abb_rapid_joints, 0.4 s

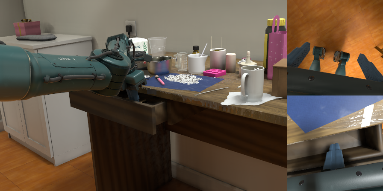R joints 73 35 -57 43 53 -84 48, 644 -435 46, 19 -18 -97, -71 -71 0, 0. L joints 97 11 -67 74 90 -115 65, 488 32 266, 0 0 -100, 0 -100 0, 110. Torso joints 178. Camera -378 -490 384, 96 3 -29, 1 -100 -6
T_ROB_R: MoveAbsJ [72.5,35.0,-56.8,42.9,52.6,-84.1,47.9], vmax, fine, tool0;
T_ROB_R: g_MoveTo 0.0;
T_ROB_L: MoveAbsJ [96.9,10.8,-66.9,74.4,90.2,-115.2,65.1], vmax, fine, tool0;
T_ROB_L: g_MoveTo 110.0;
Set_torso [178.2];

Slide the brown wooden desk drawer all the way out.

T_ROB_R: MoveAbsJ [69.5,39.5,-57.7,55.1,54.1,-87.0,54.8], vmax, fine, tool0;
T_ROB_L: MoveAbsJ [96.8,10.9,-67.0,74.5,90.2,-115.2,65.2], vmax, fine, tool0;
Set_torso [179.1];
